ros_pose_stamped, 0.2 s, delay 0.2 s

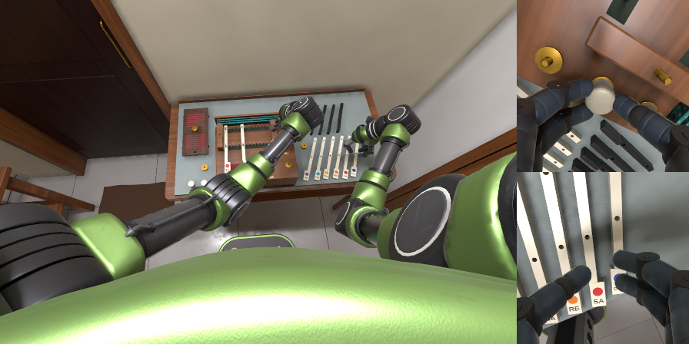R 466 -422 103, -3 -9 -100, -32 -94 9, 19, tips 0 -19 146, 12 17 146, -12 17 146. L 543 -149 136, 0 0 -100, 90 43 0, 14, tips 0 16 144, 12 -16 146, -12 -15 146. Base. Camera 91 -7 917, 36 -3 -93, -8 -100 0
right_pose: {position: {x: 0.4659, y: -0.4224, z: 0.1026}, orientation: {x: 0.985, y: -0.164, z: -0.007, w: 0.045}}
right_gripper: {position: 0.0187}
right_thumb: {thumb_x: 0.0000, thumb_y: -0.0187, thumb_z: 0.1455}
right_index: {index_x: 0.0115, index_y: 0.0169, index_z: 0.1461}
right_middle: {middle_x: -0.0115, middle_y: 0.0174, middle_z: 0.1465}
left_pose: {position: {x: 0.5425, y: -0.1489, z: 0.1363}, orientation: {x: 0.534, y: 0.845, z: 0.001, w: 0.000}}
left_gripper: {position: 0.0143}
left_thumb: {thumb_x: 0.0000, thumb_y: 0.0160, thumb_z: 0.1444}
left_index: {index_x: 0.0115, index_y: -0.0162, index_z: 0.1457}
left_middle: {middle_x: -0.0115, middle_y: -0.0145, middle_z: 0.1457}
base: {forward: 0.0000, left: 0.0000, turn_left: 0.000}

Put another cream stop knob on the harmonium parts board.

right_pose: {position: {x: 0.4656, y: -0.4221, z: 0.1028}, orientation: {x: 0.985, y: -0.164, z: -0.007, w: 0.044}}
right_gripper: {position: 0.0185}
right_thumb: {thumb_x: 0.0000, thumb_y: -0.0182, thumb_z: 0.1449}
right_index: {index_x: 0.0115, index_y: 0.0166, index_z: 0.1460}
right_middle: {middle_x: -0.0115, middle_y: 0.0170, middle_z: 0.1464}
left_pose: {position: {x: 0.5416, y: -0.1489, z: 0.1856}, orientation: {x: 0.535, y: 0.845, z: 0.001, w: 0.001}}
left_gripper: {position: 0.0000}
left_thumb: {thumb_x: 0.0000, thumb_y: 0.0038, thumb_z: 0.1394}
left_index: {index_x: 0.0115, index_y: -0.0065, index_z: 0.1418}
left_middle: {middle_x: -0.0115, middle_y: -0.0058, middle_z: 0.1418}
base: {forward: -0.0002, left: 0.0002, turn_left: 0.000}
